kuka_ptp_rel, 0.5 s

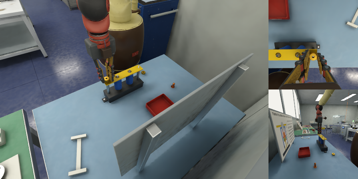R joints 45 12 32 96 0 40 -39, 411 -375 971, 0 0 -100, -9 -100 0, 23. Torso joints 258. Camera 785 -570 1377, -46 45 -76, 67 74 4

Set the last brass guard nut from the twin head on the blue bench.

PTP_REL {A1 0.24, A2 0.02, A3 -0.03, A4 -0.12, A5 0.69, A6 0.06, A7 -28.60}
GRIP(13.8)
